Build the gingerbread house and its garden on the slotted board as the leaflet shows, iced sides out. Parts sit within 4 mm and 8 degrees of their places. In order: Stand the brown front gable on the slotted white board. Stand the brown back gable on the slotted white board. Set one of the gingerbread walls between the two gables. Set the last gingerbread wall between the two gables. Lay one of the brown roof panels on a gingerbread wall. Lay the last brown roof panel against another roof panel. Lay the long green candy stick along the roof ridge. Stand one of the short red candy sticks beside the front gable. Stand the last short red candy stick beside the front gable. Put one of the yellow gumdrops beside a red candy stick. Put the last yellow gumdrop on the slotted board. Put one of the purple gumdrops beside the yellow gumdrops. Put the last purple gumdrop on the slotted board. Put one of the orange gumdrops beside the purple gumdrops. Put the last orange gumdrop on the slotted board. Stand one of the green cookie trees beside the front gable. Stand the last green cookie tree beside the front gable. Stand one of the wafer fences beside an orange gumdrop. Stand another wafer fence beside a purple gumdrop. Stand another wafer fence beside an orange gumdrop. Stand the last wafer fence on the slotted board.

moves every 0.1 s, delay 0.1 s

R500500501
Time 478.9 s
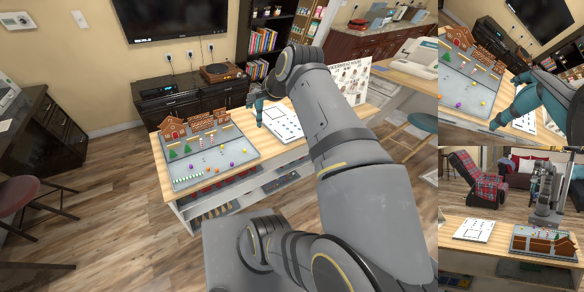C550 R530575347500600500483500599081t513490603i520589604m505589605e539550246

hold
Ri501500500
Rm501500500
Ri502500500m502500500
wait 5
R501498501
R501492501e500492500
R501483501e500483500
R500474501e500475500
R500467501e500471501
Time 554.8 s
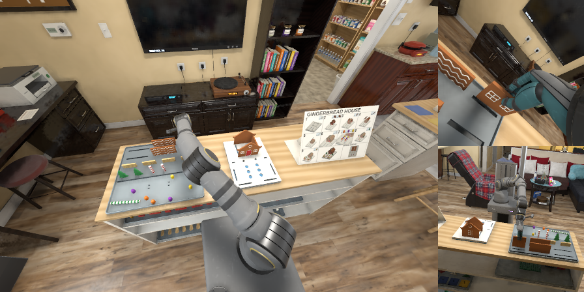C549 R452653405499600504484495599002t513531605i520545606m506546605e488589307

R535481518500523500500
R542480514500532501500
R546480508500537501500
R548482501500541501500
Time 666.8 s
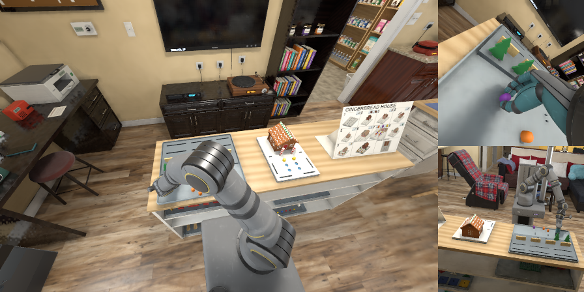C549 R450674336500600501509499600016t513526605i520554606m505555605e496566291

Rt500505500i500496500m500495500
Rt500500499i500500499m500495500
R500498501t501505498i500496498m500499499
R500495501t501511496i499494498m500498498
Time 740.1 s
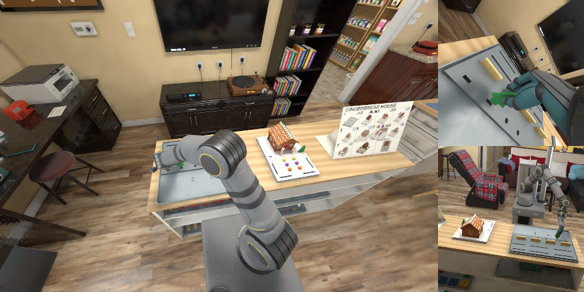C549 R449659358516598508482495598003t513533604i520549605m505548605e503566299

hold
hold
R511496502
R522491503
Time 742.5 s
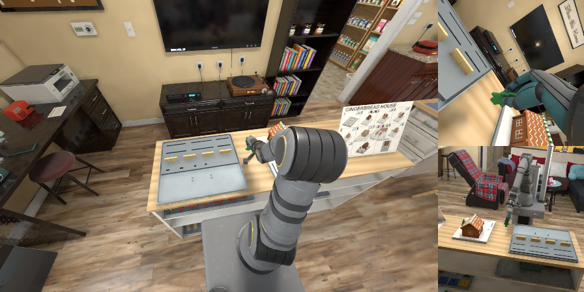C549 R544649376515591539473466590003t513533604i520548605m505547605e538551288

R569523491519501488500
R565525484513500492500
R555523481508500496500
R542519483
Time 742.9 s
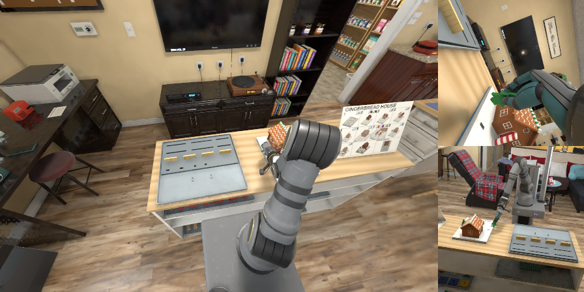C549 R567655376526579555469452582003t513533604i520548605m505547605e548557302

R528513487
hold
hold
hold
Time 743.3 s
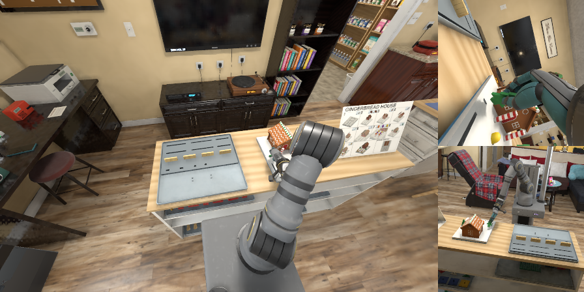C549 R576659372527577558469451581003t513533604i520548605m505547605e554562306

hold
hold
hold
hold
R499500500
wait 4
R499504506499499499500
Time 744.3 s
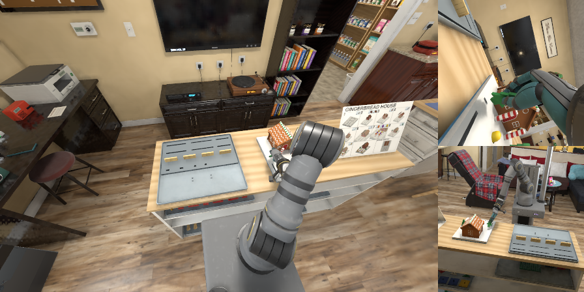C549 R576660372527577557469451581003t513533604i520548605m505547605e554562306

R498509510
R498511510499499499500
R499511506
R500508502
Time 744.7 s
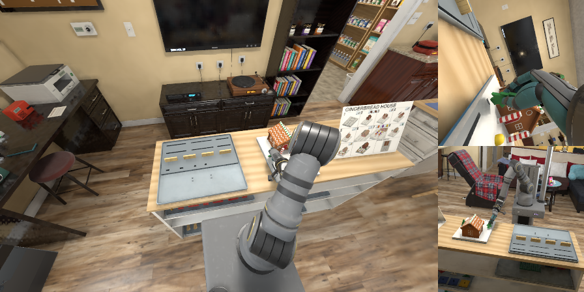C549 R576662374527578557468452581003t513533604i520548605m505547605e555563308

R499505498
R499503496
R498501496499500499500
R497499501492502498500
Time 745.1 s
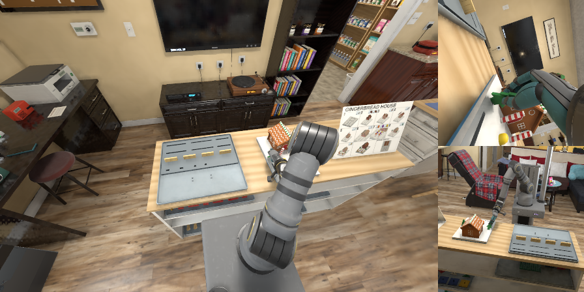C549 R576664373527578557467452581003t513533604i520548605m505547605e555565309

R495497506485503497500
R495496510479505498500
R496495512477505501500
R499496512477504506500
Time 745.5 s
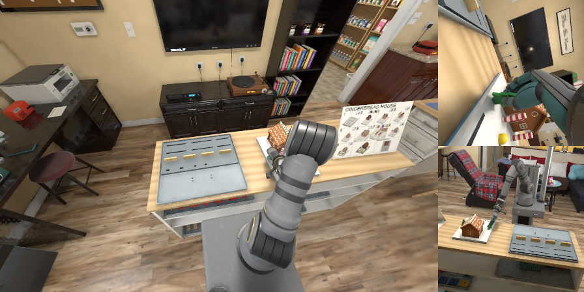C549 R574664375530585543469466589003t513533604i520548605m505547605e551561307

R503496511479503510500
R508497509483502513500
R511499507488502514500
R511501505493502511500
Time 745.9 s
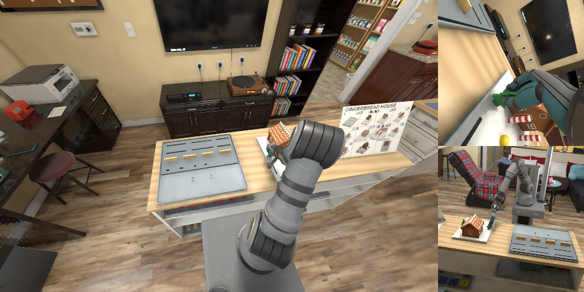C549 R575663378521595523474483595003t513533604i520548605m505547605e551559303

R508503503
hold
R502502501
hold
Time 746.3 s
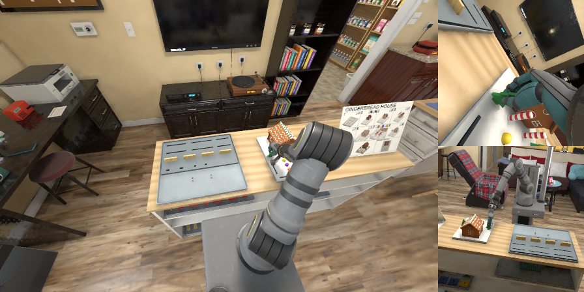C549 R577664378514597518477485596003t513533604i520548605m505547605e555560303

hold
hold
R500502500
R500503500500500501500
R500504500
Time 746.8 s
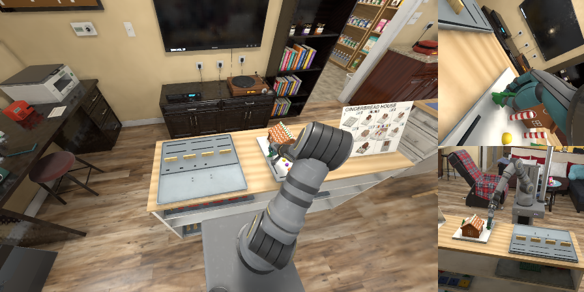C549 R577664378514597519477485596003t513533604i520548605m505547605e556560303

R501505500499500501500t501509497i498495498m500495497
Rt500503499i499498499m500498499
R501504499t500499500i500501500m500501500
R501502498t500498500i501501500m500501500
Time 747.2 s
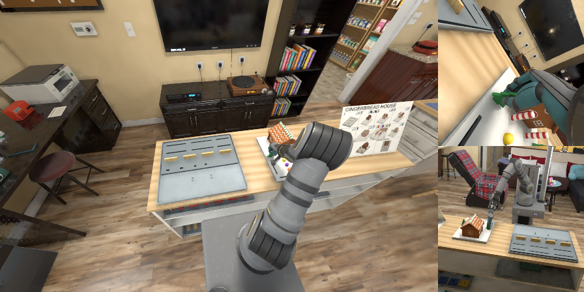C549 R577665379513597518477485596003t513533604i520549605m505548605e556561304

R501499498t500498500i501502500m500501500
R501492498t500497500i500502500m500502500
R500484498t500494500i500505500m500504500
R500474499i499504500m500504499
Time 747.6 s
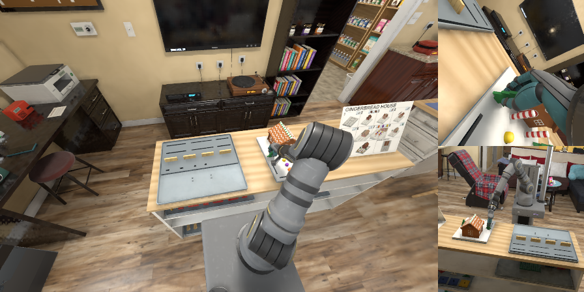C549 R576665376513598518476485596009t513530604i521552605m505551606e556561301

R500468500t500496500
R500468501i499499500m500501500
R501474501i500498500
R500483500m500499500
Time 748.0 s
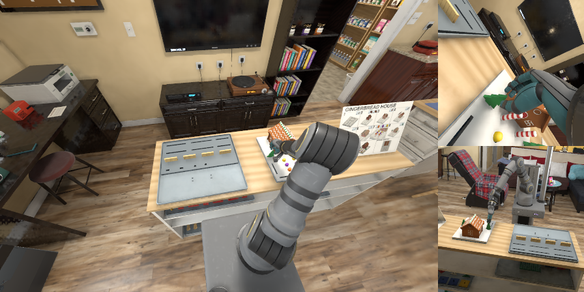C549 R577656378513598518477485596017t513525604i520555605m505555605e553557298

hold
hold
hold
hold
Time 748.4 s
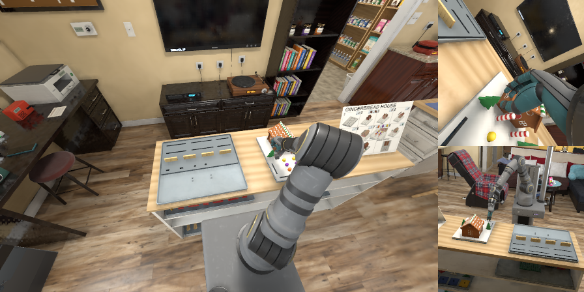C549 R577652378513598518477485596016t513525604i520554605m505554605e552555296

R489500500t500497500i500503500m500503500
R476500500t500493500i500506500m500506500
R457501499499500502500t500494500
R442501499497500505500
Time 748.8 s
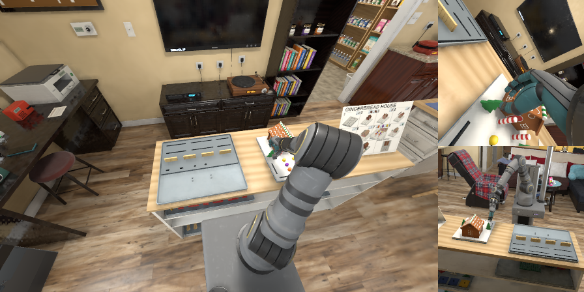C549 R573652378513598518477485596025t513521605i520558605m505558605e551555295

R430503499495500511500
R423503499494499515500
R421503498493499519500
R420503498492499521500
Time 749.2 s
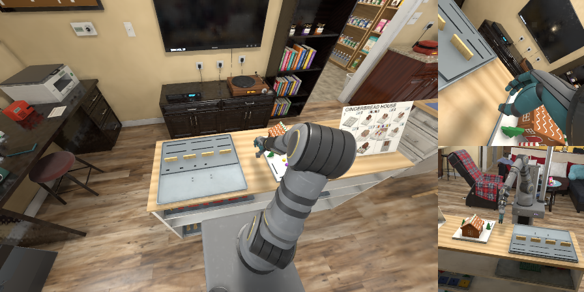C549 R550653375501599513478487597029t513519604i520560605m505560605e546554292

R420503498492499522500
R418503498492499521500
R416502498493500518500
R413502498494501513500
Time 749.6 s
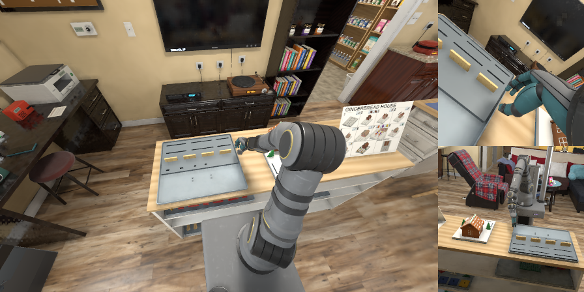C549 R524654374479598505480491597029t513519604i520560605m505560605e543554294

R411502498496501506500
R412502497497501500500
R419503496499501494500
R429503495500501491500
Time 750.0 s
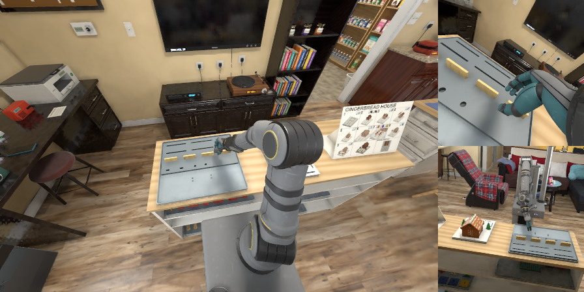C549 R497654376472596501482494598029t513519604i520560605m505560605e536554300

R435502496501501490500
R433500497502501488500
R427500497502501486500
R419501497503501485500
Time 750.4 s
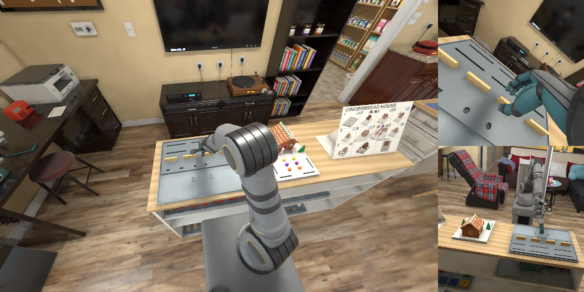C549 R475657373484599501482496598029t513519604i520560605m505560605e516557295

R413503496503500486500
R413507496503500490500
R418511496e457540501
R433513496
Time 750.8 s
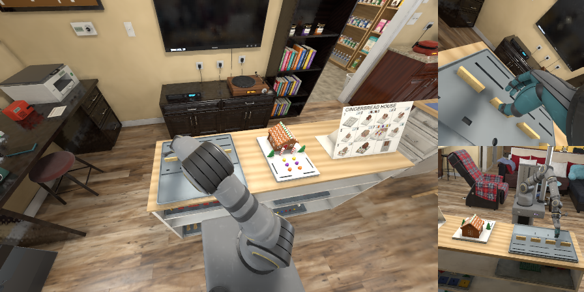C549 R446658372499600503482496598029t513519604i520560605m505560605e492570291

R450513497
R469509499
hold
R494502500
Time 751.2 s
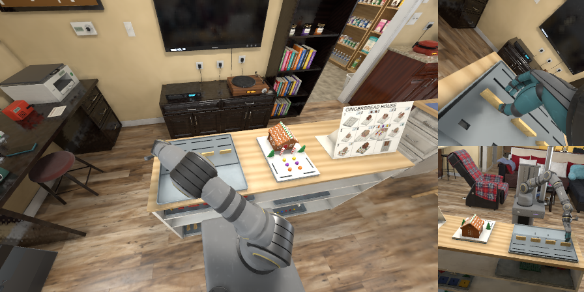C549 R433661371499600504482496598029t513519604i520560605m505560605e487577292

hold
R500500500500500500500
hold
hold
R502507501
